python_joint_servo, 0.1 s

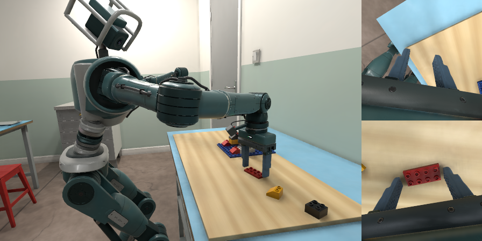R joints 69 72 -76 96 -97 84 18, 440 -418 34, 0 0 -100, -9 100 0, 74. L joints 85 43 -76 111 -90 101 106, 418 159 142, 0 0 -100, 61 -79 0, 42. Torso joints 335. Base. Camera 20 -905 325, 33 92 -21, 94 -35 -5
right.servo_j([1.206, 1.261, -1.335, 1.675, -1.692, 1.467, 0.317])
right.gripper.move(0.074)
left.servo_j([1.478, 0.744, -1.328, 1.943, -1.569, 1.765, 1.851])
left.gripper.move(0.042)
torso.move(0.335)
base.move(0.000, 0.000, 0.000)

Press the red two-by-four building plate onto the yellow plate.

right.servo_j([1.191, 1.259, -1.341, 1.672, -1.699, 1.448, 0.318])
right.gripper.move(0.034)
